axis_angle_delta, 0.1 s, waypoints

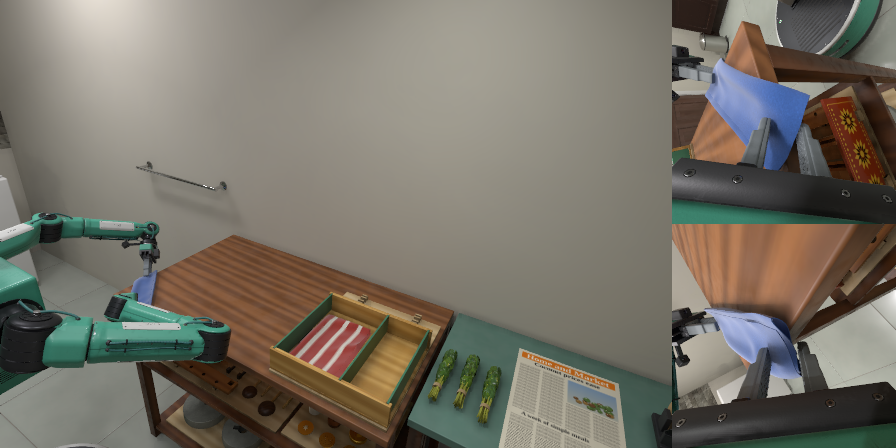R 472 20 -1, 56 56 -62, -44 -44 -79, 30. L 645 193 0, -56 -56 -62, 44 43 -79, 30. Base. Camera -193 -1162 912, 80 44 -41, 50 -86 5

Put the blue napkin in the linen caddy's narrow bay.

right position: -0.2 -0.1 0.8; rotation: -0.80 0.60 -0.01 0.9; gripper: 2.6
left position: -0.2 -0.1 0.6; rotation: -0.25 -0.10 0.96 0.2; gripper: 2.5
base: 0.0 0.0 0.0
